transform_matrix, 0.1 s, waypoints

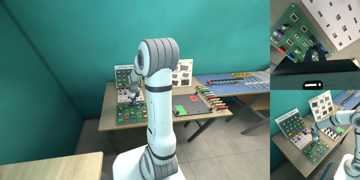R 499 -11 886, 0 0 -100, 71 -70 0, 16. Camera 4 126 1470, 71 -21 -67, -29 -96 0
matrix: 0.702 0.713 0.001 0.499 0.713 -0.702 0.003 -0.011 0.003 -0.001 -1.000 0.886; gripper: 0.016

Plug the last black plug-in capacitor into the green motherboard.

matrix: 0.193 0.981 0.004 0.464 0.981 -0.193 0.002 0.013 0.003 0.003 -1.000 0.863; gripper: 0.000
